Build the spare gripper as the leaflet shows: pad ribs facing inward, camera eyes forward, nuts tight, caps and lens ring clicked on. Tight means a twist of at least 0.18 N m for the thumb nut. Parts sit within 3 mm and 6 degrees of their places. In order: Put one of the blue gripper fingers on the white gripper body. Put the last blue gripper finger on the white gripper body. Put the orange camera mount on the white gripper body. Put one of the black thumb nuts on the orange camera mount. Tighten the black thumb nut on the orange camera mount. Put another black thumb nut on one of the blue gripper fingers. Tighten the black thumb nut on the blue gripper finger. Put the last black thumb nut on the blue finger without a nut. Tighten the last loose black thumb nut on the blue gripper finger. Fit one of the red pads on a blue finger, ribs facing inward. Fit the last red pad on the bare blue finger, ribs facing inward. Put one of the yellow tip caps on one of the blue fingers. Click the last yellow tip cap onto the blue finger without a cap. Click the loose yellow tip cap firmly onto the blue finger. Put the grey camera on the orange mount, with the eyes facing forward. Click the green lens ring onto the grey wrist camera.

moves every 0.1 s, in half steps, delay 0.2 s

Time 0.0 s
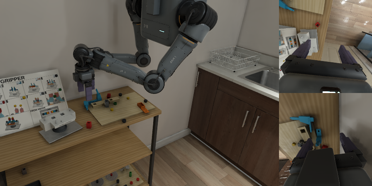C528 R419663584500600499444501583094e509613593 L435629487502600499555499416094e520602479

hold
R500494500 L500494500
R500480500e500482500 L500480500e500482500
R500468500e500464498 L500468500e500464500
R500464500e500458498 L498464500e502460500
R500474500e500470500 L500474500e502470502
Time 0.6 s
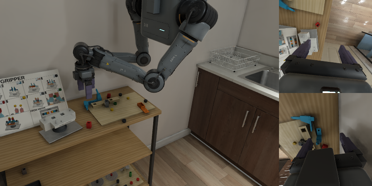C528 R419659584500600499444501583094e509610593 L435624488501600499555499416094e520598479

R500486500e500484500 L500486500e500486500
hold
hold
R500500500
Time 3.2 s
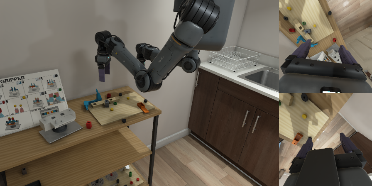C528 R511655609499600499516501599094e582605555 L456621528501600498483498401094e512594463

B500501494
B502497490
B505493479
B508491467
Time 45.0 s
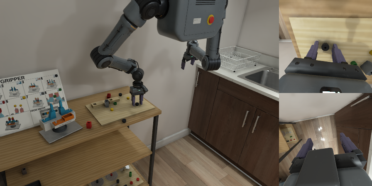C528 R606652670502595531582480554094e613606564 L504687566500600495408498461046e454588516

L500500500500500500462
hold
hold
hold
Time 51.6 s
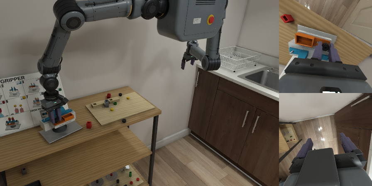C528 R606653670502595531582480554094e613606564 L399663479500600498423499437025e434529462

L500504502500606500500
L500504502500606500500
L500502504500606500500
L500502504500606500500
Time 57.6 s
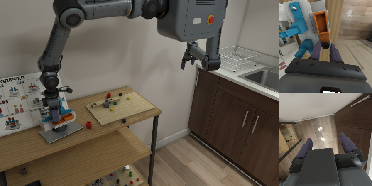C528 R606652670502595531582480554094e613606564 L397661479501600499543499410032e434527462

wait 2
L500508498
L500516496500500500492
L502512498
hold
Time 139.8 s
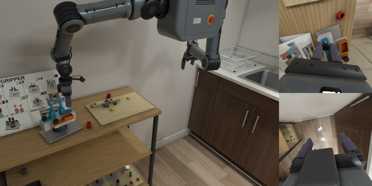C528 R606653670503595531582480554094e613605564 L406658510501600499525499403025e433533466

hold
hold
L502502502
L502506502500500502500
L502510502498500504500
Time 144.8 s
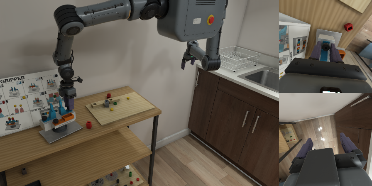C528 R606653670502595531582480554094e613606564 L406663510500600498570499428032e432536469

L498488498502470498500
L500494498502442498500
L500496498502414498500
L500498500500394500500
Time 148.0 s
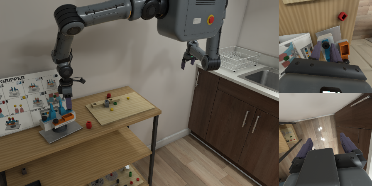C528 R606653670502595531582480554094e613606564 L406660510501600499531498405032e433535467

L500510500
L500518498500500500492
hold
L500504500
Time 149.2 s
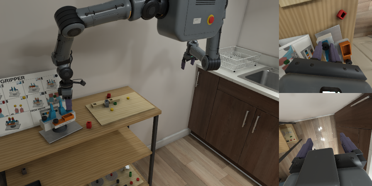C528 R606653670502595531582480554094e613606564 L406663510501600498502498400025e433537467

L500502500500604500500
L500502500500606500500
L500502500500606500500
L500502500500606500500
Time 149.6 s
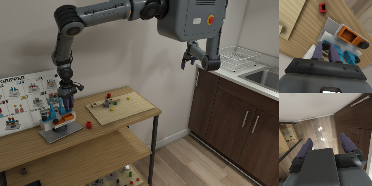C528 R606653670502595531582480554094e613606564 L407663510500600498437498423025e432536468

L500502500500606500500
L500502500500606500500
L500502500500606500500
L500502500500606500500
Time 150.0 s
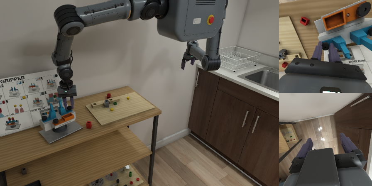C528 R606653670502595531582480554094e613606564 L407663509498600499400498493025e432536468

L500502500500606500500
L502502500500606500500
L502502500500608500500
L502502500500608500500
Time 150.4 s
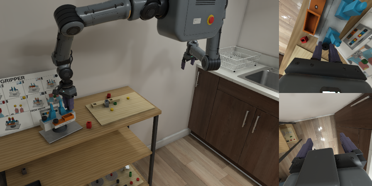C528 R606653670502595531582480554094e613606564 L407663508498600500427498568025e432536468

L502502500500606500500
L502502500500606500500
L502502500500606500500
L502502500500606500500
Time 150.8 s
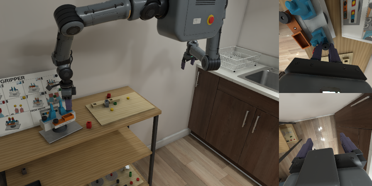C528 R606653670502595531582480554094e613606564 L406663508499600502501498600025e432536468

L502502500500606500500
L502502500500606500500
L502500500500608500500
L502500500500608500500
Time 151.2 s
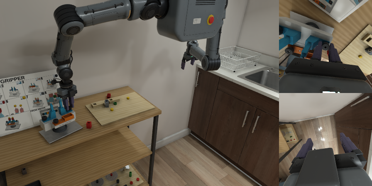C528 R606653670502595531582480554094e613606564 L406663508500600502574498568025e432536468

L500500500500606500500
L500500500500606500500
L500500500500606500500
L500500500500604500500e496496506
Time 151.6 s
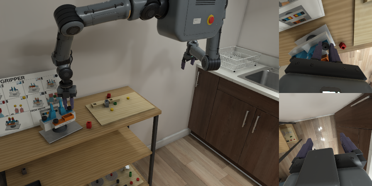C528 R606652670502595531582480554094e613606564 L405663509502600501598498481025e432536468

L500500500500588502500
L500500500500566502515
L500500500500538500507
hold
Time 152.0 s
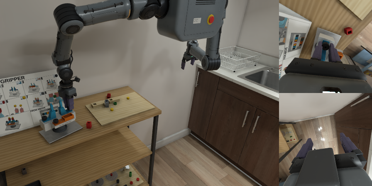C528 R606653670502595531582480554094e613605564 L406663510501600500573499431025e431535469

hold
hold
hold
hold
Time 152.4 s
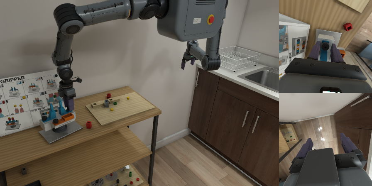C528 R606653670502595531582480554094e613606564 L406663510502600500569499428032e431535469

hold
L500498498
L500492498
L500488500500496500500
L500488500500470500500
L500492500500440500500
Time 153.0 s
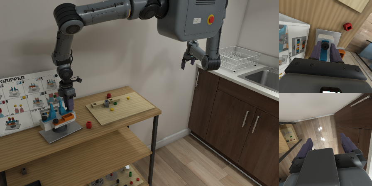C528 R606653670502595531582480554094e613606564 L406662510502600500569499428032e431534468

L500496500500414500500
L500500500500396500500
L500500500500388500500
L500500502500386500500
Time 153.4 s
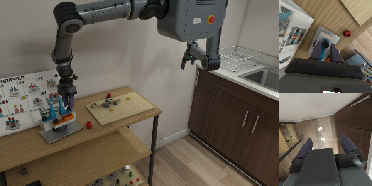C528 R606653670502595531582480554094e613606564 L405660509501600501596499472032e432533468

L500500500500386500500
L502500500500386500500
L500500500500386500500
L500500500500386500500
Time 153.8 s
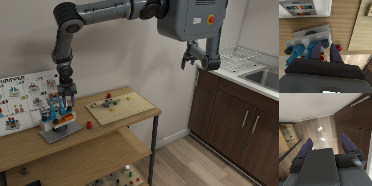C528 R606653670502595531582480554094e613606564 L406660508500600502576499565032e432534468

L500500500500386500500
L500500498500386500500
L500500500500386500500
L500500500500386500500
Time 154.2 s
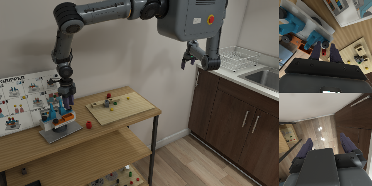C528 R606653670502595531582480554094e613606564 L407660508499600502509499600032e432534467

L500500500500386500500
L498500500500386500500
L500500500500386500500
L500500502500386500500
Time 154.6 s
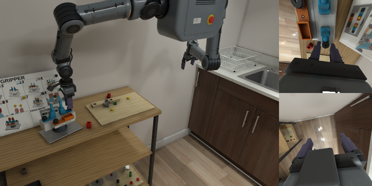C528 R606653670502595531582480554094e613606564 L407660508498600501429498570032e432534467

L500500500500386500500
L500500500500386500500
L500500498500386498500
L500500500500386500500e496496504
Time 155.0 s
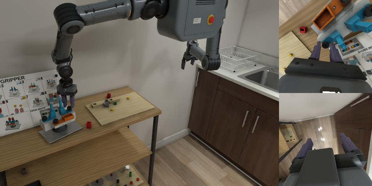C528 R606653670502595531582480554094e613606564 L407660509498600499401498489032e432534467

L500500500500386500500
L498498502502386500500
L502500498500386500500
L500500500500388500500
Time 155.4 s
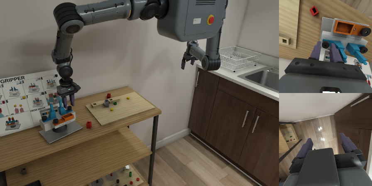C528 R606652670502595531582480554094e613606564 L407660510500600499455499411032e432534467

L500500500500404498500
L500500500500428500500
L500500500500460500500
hold
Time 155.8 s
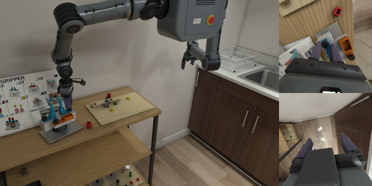C528 R606653670503595531582480554094e613606564 L406660510501600499520499402032e432534467

hold
hold
L500512502
L500520502500500500492
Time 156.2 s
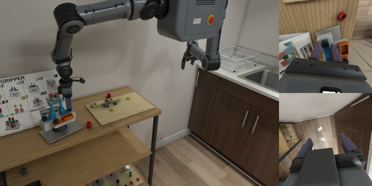C528 R606653670502595531582480554094e613606564 L406660510501600499530499405032e432534467

L502516500
hold
hold
hold
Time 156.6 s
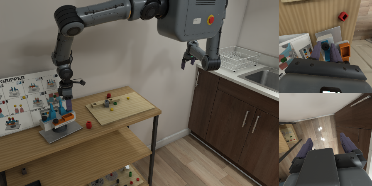C528 R606652670503595531582480554094e613606564 L406663510502600499530498405032e432536468

L500500500500500500492
hold
hold
L500500500500504500500
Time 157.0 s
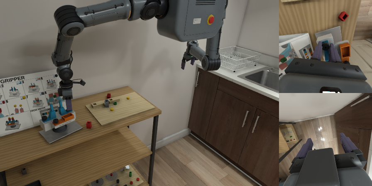C528 R606653670502595531582480554094e613606564 L406663510501600499530499405025e432536468

L500498500500528500500
L500498500500556500500
L500498500500580500500
L500498500500596500500
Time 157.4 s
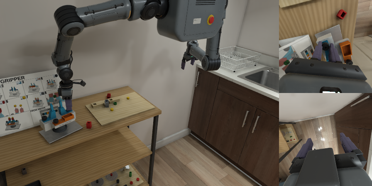C528 R606653670502595531582480554094e613606564 L406663510501600499509499400025e432536468

L500498500500604500500
L500498500500606502500
L500498500500606502500
L500498500500608500500
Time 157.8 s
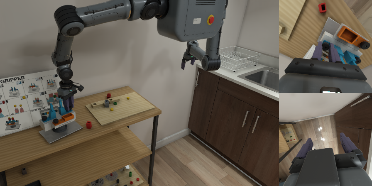C528 R606652670502595531582480554094e613606564 L407663510500600499436499423025e432536468

L500498500498608500500
L500498500498606500500
L500498500500606500500
L500498502500606500500
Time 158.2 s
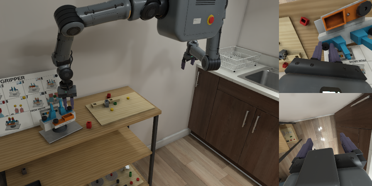C528 R606652670502595531582480554094e613606564 L407663509499600499400498495025e432536468

L500498500500606500500
L500498500500606500500
L502498500500608500500
L502498500500606500500
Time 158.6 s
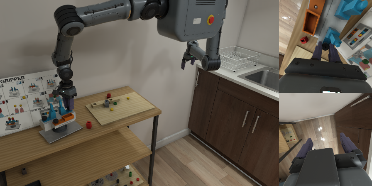C528 R606652670503595531582480554094e613606564 L407663509498600500428498569025e432536468

L502498500500606500500e496492504
L502498500500606500500
L502498500500606500500
L502498500500606500500
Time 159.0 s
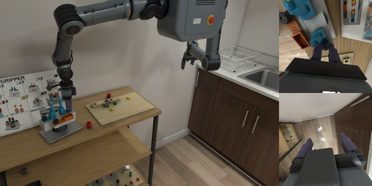C528 R606653670502595531582480554094e613606564 L406663508499600502502498600025e431535469

L502498500500608500500
L502498500500608500500
L500498500500606500500
L500498500498606500500
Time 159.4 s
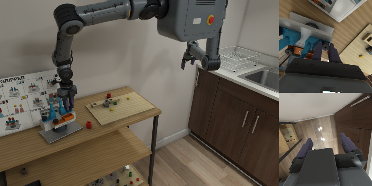C528 R606653670502595531582480554094e613606564 L406663508500600502575499566025e431535469

L500498500498606500500
L500498500500606500500
L500498500500606500500
L500498500500604500500
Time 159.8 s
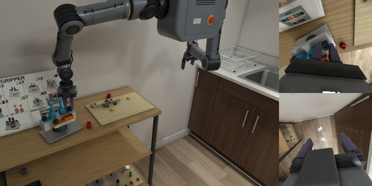C528 R606652670503595531582480554094e613606564 L405663509501600501598499480025e431535469

L500498500500588500500
L500498500500566500515
L500498500500538500507
hold
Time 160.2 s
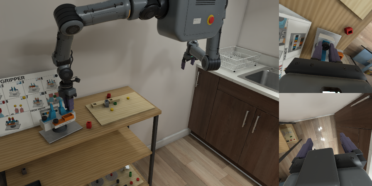C528 R606653670503595531582480554094e613606564 L406663510501600500572499431025e431535469

hold
L500498500
hold
L500498500
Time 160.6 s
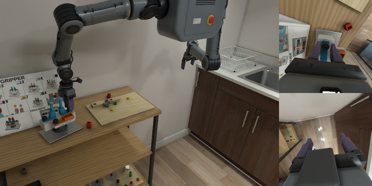C528 R606653670502595531582480554094e613606564 L406663510501600500568499427032e431535469

L500492500
L500486500500496500500
L500486500500470500500
L500492500500440500500
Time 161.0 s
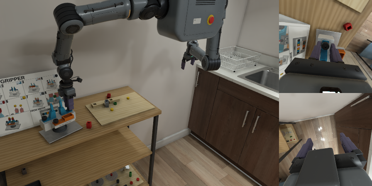C528 R606653670502595531582480554094e613606564 L406661510501600500569499428032e431534468

L502498500500414500500
L500500500500396500500
L500500500500388500500
L500500500500386500500
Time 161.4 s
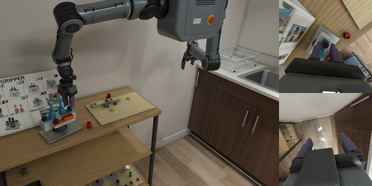C528 R606653670502595531582480554094e613606564 L406660509501600500598499482032e432534468

L500500500500386500500
L500500500500386500500
L500500500502386500500
L500500498500384500500
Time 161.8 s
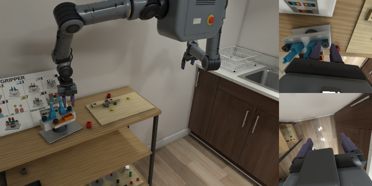C528 R606653670502595531582480554094e613606564 L406660509500600502569499572032e432534468

L500500500500386500500
L500500502500386500500
L500500500500386500500
L500500500500386500500e498496502
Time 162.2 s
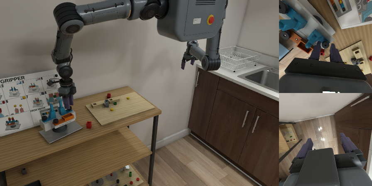C528 R606653670503595531582480554094e613606564 L407660508499600502499498600032e432534467

L500500500500386500500
L498498502500386500500
L500500500500386500500
L502500500500386500500
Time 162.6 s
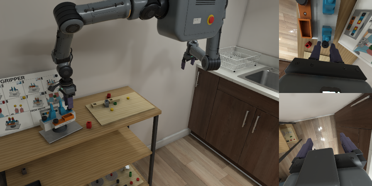C528 R606653670502595531582480554094e613606564 L407660509498600500422498562032e432534468

L500500500500386500500
L500500498500386500500
L500500500500386500500
L500500500500386500500
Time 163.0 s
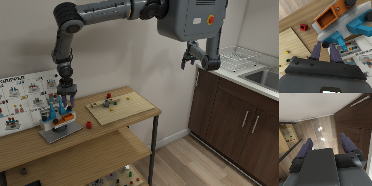C528 R606653670502595531582480554094e613606564 L407660510498600499402498479032e432534467

L500500500500386500500
L500500500502386500500
L500500500502386500500
L500500500500390500500
